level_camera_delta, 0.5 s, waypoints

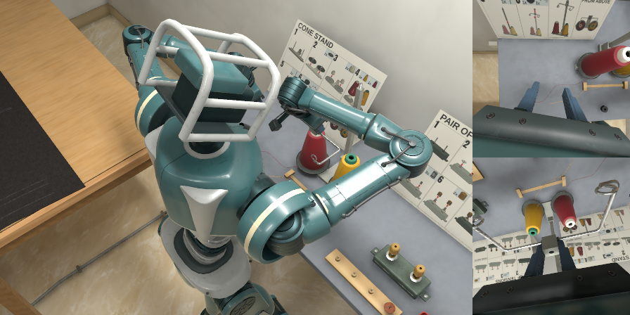R 163 947 866, 37 88 29, -61 0 79, 26. L 12 1061 1077, 35 92 16, 41 1 -91, 46. Base. Camera 1271, -5 78 63, 100 6 0

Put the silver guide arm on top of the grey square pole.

R572406551501499499487 L529559366495529522500 B500500500
